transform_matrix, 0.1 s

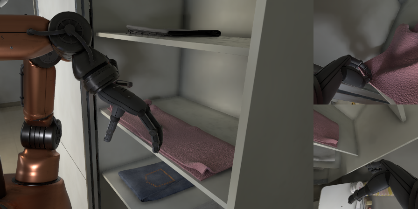R 446 -119 1163, 0 0 -100, 100 0 0, 81, tips 13 -10 103, 18 89 104, 3 90 105, -11 90 102. L 165 510 1048, -13 21 -97, 31 -92 -24, 2, tips 14 -34 100, 17 -45 102, 3 -52 103, -11 -52 103. Camera 567 -532 1373, -17 94 -30, 98 19 3
right matrix: 0.000 1.000 0.000 0.446 1.000 0.000 0.000 -0.119 0.000 0.000 -1.000 1.163; gripper: 0.081; thumb: 0.013 -0.010 0.103; index: 0.018 0.089 0.104; middle: 0.003 0.090 0.105; ring: -0.011 0.090 0.102
left matrix: 0.941 0.313 -0.128 0.165 0.334 -0.918 0.213 0.510 -0.051 -0.244 -0.969 1.048; gripper: 0.002; thumb: 0.014 -0.034 0.100; index: 0.017 -0.045 0.102; middle: 0.003 -0.052 0.103; ring: -0.011 -0.052 0.103

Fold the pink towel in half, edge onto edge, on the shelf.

right matrix: 0.000 1.000 0.000 0.447 1.000 0.000 0.001 -0.118 0.001 0.000 -1.000 1.162
left matrix: 0.938 0.317 -0.140 0.167 0.342 -0.912 0.225 0.510 -0.056 -0.259 -0.964 1.060; gripper: 0.038; thumb: 0.013 -0.014 0.104; index: 0.017 -0.066 0.105; middle: 0.003 -0.066 0.105; ring: -0.011 -0.065 0.102
